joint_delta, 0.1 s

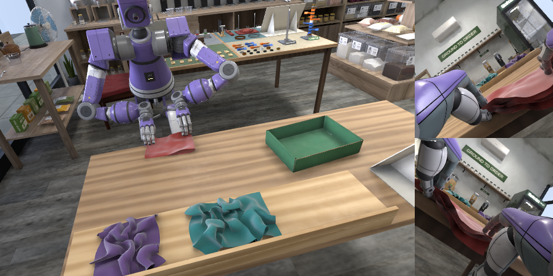R joints 48 32 -79 119 -56 -80 87, 435 -35 -17, 68 0 -74, 74 0 68, 77, tips 15 1 124, 21 93 125, 4 94 125, -13 93 122. L joints 90 45 -118 130 -38 -96 110, 455 116 19, 67 0 -74, -74 0 -67, 0, tips 15 -38 125, 20 -53 126, 4 -53 126, -13 -47 122. Torso joints 380. Base. Camera 1442 53 658, -81 14 -57, 22 97 -7

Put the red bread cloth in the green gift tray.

R506500507493511508500499t500500500i500499500m500499500r500500500 L500500500500500501500499t502478491i500513495m500507497r500500500 B500500500
